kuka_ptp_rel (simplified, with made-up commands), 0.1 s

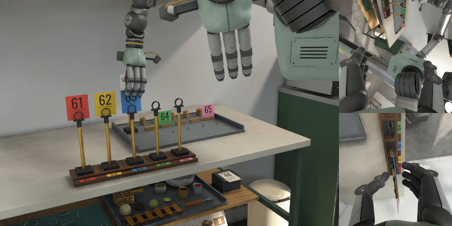R joints 110 21 -115 87 -62 21 25, 602 -73 281, 5 18 -98, -68 73 10, 29, tips 0 -24 145, 23 22 147, 0 23 146, -23 23 146. L joints 56 142 -61 129 -41 85 -132, 207 367 495, 11 -88 -47, 24 -44 87, 126, tips 0 76 145, 23 -74 147, 0 -74 147, -23 -74 147. Torso joints 896. Base. Camera 101 1000 527, 31 -91 -27, -95 -31 -3

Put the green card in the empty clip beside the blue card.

R: PTP_REL {A1 0.71, A2 0.11, A3 0.37, A4 0.07, A5 -0.68, A6 0.60, A7 -0.04}
R: GRIP(29.9)
